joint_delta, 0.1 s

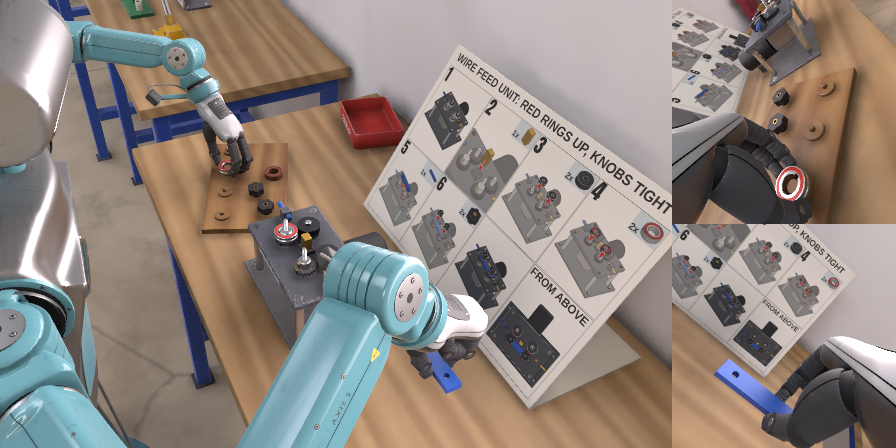R joints 110 75 -66 109 83 -82 32, 545 -368 192, 0 6 -100, 100 5 0, 6, tips 15 33 124, 16 62 125, 7 45 63. L joints 108 84 -94 117 108 -55 -34, 471 315 30, 0 0 -100, -50 86 0, 34, tips 15 -22 124, 24 -71 125, 6 -71 125. Torso joints 147. Base. Camera 263 -729 773, 30 70 -65, 93 -38 2

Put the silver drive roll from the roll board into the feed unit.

R500500500500500500500494t502518494i503483494m500500500 L500500500500500500500493t500498500i500502500m500503500 B500500500
